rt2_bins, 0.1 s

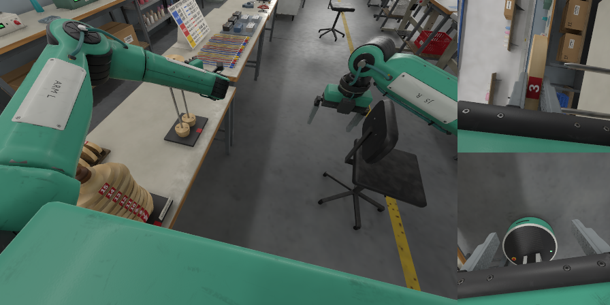R 611 -210 1054, 0 1 -100, -9 -100 0, 110. L 763 362 1099, 45 89 1, 0 1 -100, 20. Base. Camera 130 16 1457, 59 13 -80, 22 -98 0

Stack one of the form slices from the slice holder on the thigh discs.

0 128 128 128 128 128 128 0 128 127 121 128 128 128 254 128 128 128
